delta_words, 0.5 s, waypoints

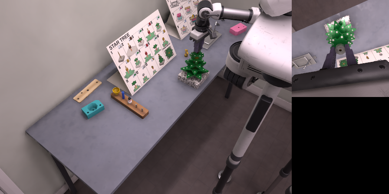R 257 929 1101, 0 100 0, -72 0 -70, 25. Base. Camera 1948, -1 77 64, 100 1 0

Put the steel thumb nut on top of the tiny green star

R down 12 tipaway 0 close 9 B500500500
